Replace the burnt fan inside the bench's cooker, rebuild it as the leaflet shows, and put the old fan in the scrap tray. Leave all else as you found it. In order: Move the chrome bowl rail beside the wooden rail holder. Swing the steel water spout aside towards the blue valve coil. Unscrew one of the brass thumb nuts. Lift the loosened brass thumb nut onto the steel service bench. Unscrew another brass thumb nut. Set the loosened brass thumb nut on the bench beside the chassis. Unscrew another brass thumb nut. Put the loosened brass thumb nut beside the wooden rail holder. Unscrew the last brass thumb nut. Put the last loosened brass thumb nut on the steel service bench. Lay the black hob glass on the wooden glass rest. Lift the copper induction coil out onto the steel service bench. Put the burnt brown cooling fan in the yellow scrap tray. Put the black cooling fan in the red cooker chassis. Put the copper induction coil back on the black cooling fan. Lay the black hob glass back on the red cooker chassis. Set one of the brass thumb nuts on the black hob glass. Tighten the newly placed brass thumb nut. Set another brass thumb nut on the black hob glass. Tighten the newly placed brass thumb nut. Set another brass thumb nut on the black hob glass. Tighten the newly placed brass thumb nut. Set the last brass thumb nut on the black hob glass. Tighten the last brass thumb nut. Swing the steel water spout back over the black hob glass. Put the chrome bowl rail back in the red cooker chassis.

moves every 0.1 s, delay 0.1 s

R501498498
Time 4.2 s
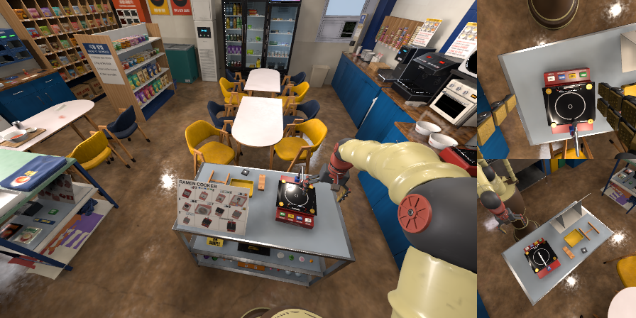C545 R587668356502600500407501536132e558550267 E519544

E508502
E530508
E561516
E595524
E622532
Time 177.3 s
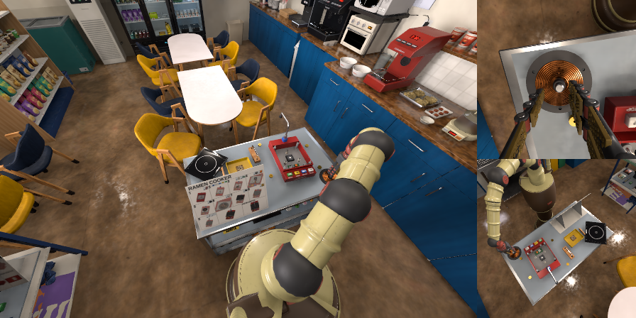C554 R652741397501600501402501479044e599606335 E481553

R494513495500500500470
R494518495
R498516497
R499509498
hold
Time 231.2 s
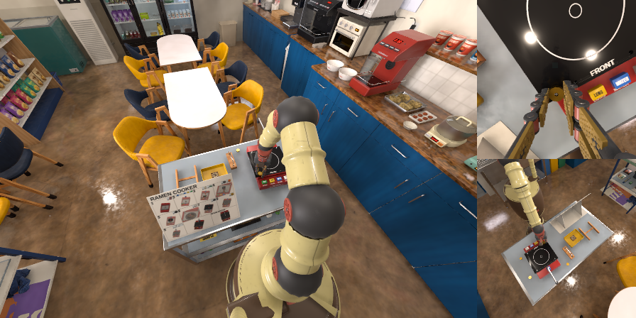C554 R529733393499600500596501473024e531576334 E481553

R499498500500525500500
R499498500500549500500
R499498500501558500500
R499498500500559500500
R499498500500559500500
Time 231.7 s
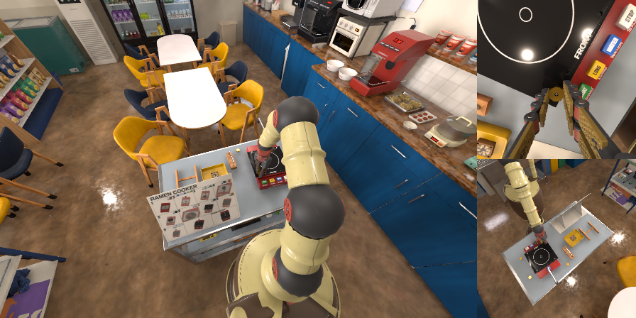C554 R529733392499600501548501412024e531576334 E481553

R499498500500559500500
R499498499500560500500
R499498499500560500500
R499498499500559500500
R499498499500559500500
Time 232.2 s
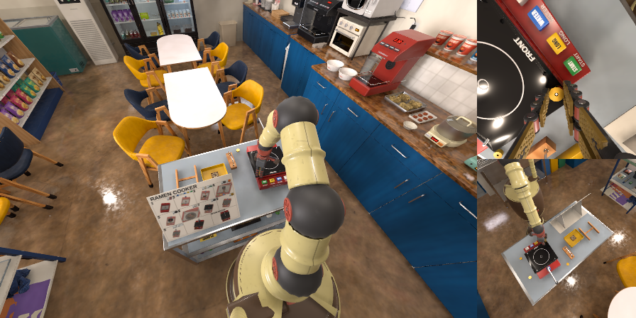C554 R529733391500600501443501418024e531576334 E481553

R499498499500559500500
R499498498500559500500
R498498498500559500500
R498498497500559500500
R498498497500560500500
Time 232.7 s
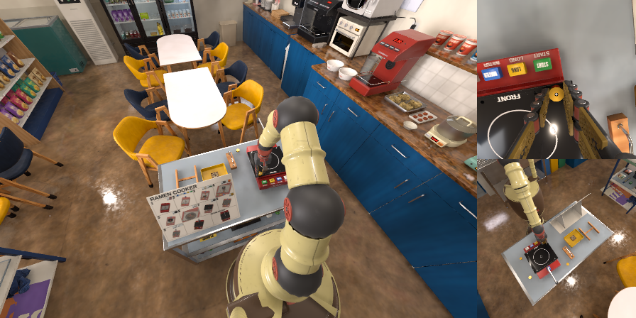C554 R528733391501600500401501514024e531576333 E481553

R498499497500560500500
R498499497500559500500
R497498498500559500500
R497499498500559500500
R497499498500559500500
